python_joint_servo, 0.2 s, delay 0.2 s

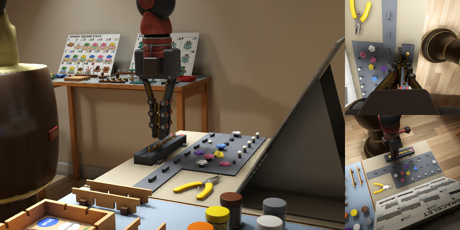R joints 21 19 38 93 0 29 82, 524 -185 68, 0 0 -100, -97 22 0, 6. Torso joints 255. Camera 636 -1063 287, -9 97 -21, 100 9 -2
arm.servo_j([0.361, 0.325, 0.667, 1.630, 0.002, 0.515, 1.432])
arm.gripper.move(0.006)
torso.move(0.255)

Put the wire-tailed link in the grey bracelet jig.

arm.servo_j([0.430, 0.300, 0.686, 1.662, -0.008, 0.491, 2.085])
arm.gripper.move(0.000)
